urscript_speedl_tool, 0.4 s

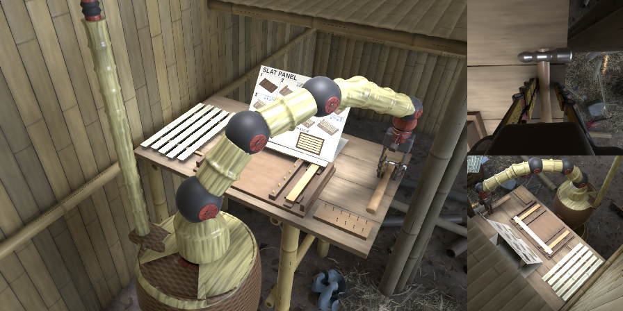R 569 911 1075, -1 100 0, 85 1 -53, 42. Base. Camera 1713, -1 61 80, 100 2 0

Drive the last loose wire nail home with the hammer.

speedl(in_tool([0.000, -0.006, 0.000, 0.00, 0.00, 0.00]), a=5)
rq_move(174)
set_base([0.000, 0.000, 0.000])
